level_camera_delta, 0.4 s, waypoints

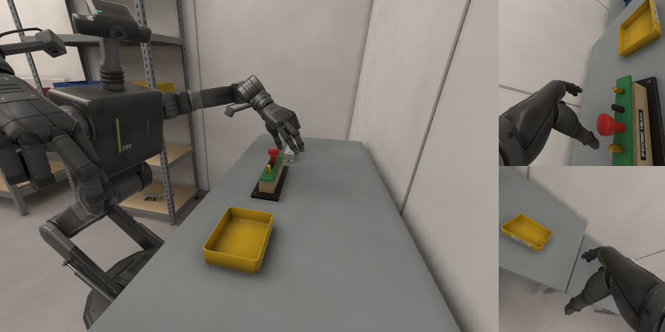R -225 144 252, 0 100 0, 93 0 -36, 96, tips 15 -12 123, 23 106 124, 6 106 125, -10 40 66, -21 39 60. L 115 226 650, 47 88 -10, -29 26 92, 96, tips 15 13 123, 23 -106 124, 6 -106 125, -10 -40 66, -21 -39 60. Base. Camera 351, 0 40 92, 100 0 0

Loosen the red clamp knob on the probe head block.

R500500500500500500500t500500500i500500500m500500500r500500501l500500500 L493496518514505527500t500499500m500500500r500499501l501500501 B500500500
